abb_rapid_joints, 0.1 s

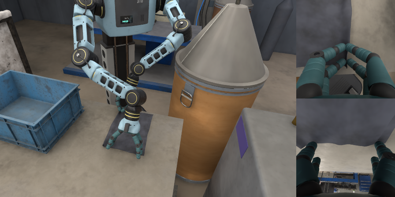R joints 44 21 -50 58 -164 77 167, 612 -293 746, 29 -38 -88, 73 68 -5, 112, tips 19 -65 131, 19 65 131, -19 65 131, -19 -65 131. L joints 73 -7 -119 80 -130 34 -15, 376 -199 749, 20 -51 -84, -64 -72 28, 0, tips 19 6 130, 19 -7 130, -19 -7 130, -19 10 130. Torso joints 690. Camera 1071 -491 1386, -67 43 -60, 51 86 5
T_ROB_R: MoveAbsJ [44.2,21.2,-50.0,58.2,-164.0,76.9,166.6], vmax, fine, tool0;
T_ROB_R: g_MoveTo 111.7;
T_ROB_R: Set_thumb [18.9,-64.6,131.2];
T_ROB_R: Set_index [18.6,65.5,131.0];
T_ROB_R: Set_middle [-18.6,65.3,131.1];
T_ROB_R: Set_ring [-18.6,-65.2,130.9];
T_ROB_L: MoveAbsJ [72.9,-6.8,-119.1,79.8,-129.6,33.5,-15.0], vmax, fine, tool0;
T_ROB_L: g_MoveTo 0.0;
T_ROB_L: Set_thumb [18.6,6.3,129.7];
T_ROB_L: Set_index [18.6,-7.0,129.8];
T_ROB_L: Set_middle [-18.6,-6.8,130.0];
T_ROB_L: Set_ring [-18.6,10.2,129.8];
Set_torso [690.3];

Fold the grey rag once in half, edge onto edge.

T_ROB_R: MoveAbsJ [46.9,19.9,-53.5,54.8,-162.2,76.5,167.4], vmax, fine, tool0;
T_ROB_R: Set_thumb [19.3,-65.3,131.2];
T_ROB_R: Set_index [18.6,63.8,131.8];
T_ROB_R: Set_middle [-18.6,65.7,131.3];
T_ROB_R: Set_ring [-18.6,-65.1,131.6];
T_ROB_L: MoveAbsJ [72.8,-6.8,-119.1,79.6,-129.5,33.4,-15.0], vmax, fine, tool0;
T_ROB_L: g_MoveTo 29.4;
T_ROB_L: Set_thumb [18.6,23.3,131.2];
T_ROB_L: Set_index [18.6,-22.4,131.0];
T_ROB_L: Set_middle [-18.6,-26.1,130.7];
T_ROB_L: Set_ring [-18.6,24.7,130.4];
